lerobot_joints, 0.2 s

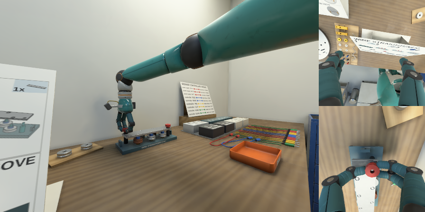R joints 107 50 -99 57 111 -79 26, 622 -256 67, 0 -1 -100, 100 -1 0, 20, tips 0 -19 129, 12 17 130, -12 17 130. L joints 132 69 -83 71 -65 115 -55, 487 283 377, 0 0 -100, 0 -100 0, 126, tips 0 75 145, 12 -74 147, -12 -74 147. Torso joints 462. Base. Head -41 2. Camera 175 -60 199, 75 -66 -4, -66 -75 0
{"right_j1.pos": 106.6, "right_j2.pos": 49.8, "right_j3.pos": -98.6, "right_j4.pos": 56.5, "right_j5.pos": 110.8, "right_j6.pos": -79.0, "right_j7.pos": 25.9, "right_grip.pos": 16, "right_thumb_x.pos": 0.0, "right_thumb_y.pos": -19.4, "right_thumb_z.pos": 128.9, "right_index_x.pos": 11.5, "right_index_y.pos": 17.4, "right_index_z.pos": 130.1, "right_middle_x.pos": -11.5, "right_middle_y.pos": 17.2, "right_middle_z.pos": 129.7, "left_j1.pos": 131.8, "left_j2.pos": 68.9, "left_j3.pos": -83.4, "left_j4.pos": 70.8, "left_j5.pos": -64.8, "left_j6.pos": 114.7, "left_j7.pos": -55.1, "left_grip.pos": 100, "left_thumb_x.pos": 0.0, "left_thumb_y.pos": 75.1, "left_thumb_z.pos": 145.4, "left_index_x.pos": 11.5, "left_index_y.pos": -74.1, "left_index_z.pos": 146.5, "left_middle_x.pos": -11.5, "left_middle_y.pos": -74.1, "left_middle_z.pos": 146.5, "t1.pos": 462.3, "forward.pos": 0.0, "left.pos": 0.0, "turn_left.pos": 0.0, "pan.pos": -41.3, "tilt.pos": 2.1}

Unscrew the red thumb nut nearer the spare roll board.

{"right_j1.pos": 105.0, "right_j2.pos": 50.0, "right_j3.pos": -95.3, "right_j4.pos": 56.6, "right_j5.pos": 108.3, "right_j6.pos": -79.9, "right_j7.pos": -3.8, "right_grip.pos": 4, "right_thumb_x.pos": 0.0, "right_thumb_y.pos": -13.1, "right_thumb_z.pos": 125.5, "right_index_x.pos": 11.5, "right_index_y.pos": 12.4, "right_index_z.pos": 127.9, "right_middle_x.pos": -11.5, "right_middle_y.pos": 12.2, "right_middle_z.pos": 127.5, "left_j1.pos": 131.7, "left_j2.pos": 68.8, "left_j3.pos": -83.5, "left_j4.pos": 70.7, "left_j5.pos": -64.9, "left_j6.pos": 114.7, "left_j7.pos": -55.2, "left_grip.pos": 100, "left_thumb_x.pos": 0.0, "left_thumb_y.pos": 75.1, "left_thumb_z.pos": 145.4, "left_index_x.pos": 11.5, "left_index_y.pos": -74.1, "left_index_z.pos": 146.5, "left_middle_x.pos": -11.5, "left_middle_y.pos": -74.1, "left_middle_z.pos": 146.5, "t1.pos": 462.4, "forward.pos": -0.1, "left.pos": 0.0, "turn_left.pos": 0.0, "pan.pos": -41.2, "tilt.pos": 2.1}
